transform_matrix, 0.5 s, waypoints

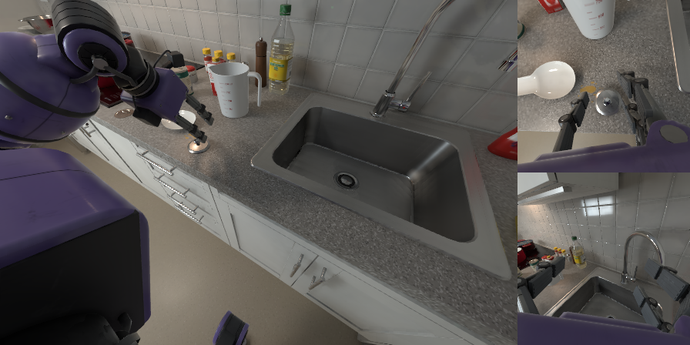R 606 -110 534, 80 57 -19, 51 -81 -30, 128. L 450 406 240, 50 9 -86, 18 -98 0, 60. Head 32 49. Camera 196 41 511, 56 34 -75, 52 -85 0
right matrix: 0.321 0.506 0.801 0.606 -0.141 -0.810 0.569 -0.110 0.936 -0.295 -0.189 0.534; gripper: 0.128
left matrix: 0.845 0.178 0.504 0.450 0.152 -0.984 0.092 0.406 0.513 -0.001 -0.859 0.240; gripper: 0.060
head: 0.550 0.855

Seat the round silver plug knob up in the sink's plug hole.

right matrix: 0.321 0.506 0.800 0.606 -0.141 -0.810 0.569 -0.110 0.936 -0.296 -0.189 0.534
left matrix: 0.845 0.178 0.504 0.447 0.152 -0.984 0.092 0.403 0.513 -0.001 -0.859 0.229; gripper: 0.050
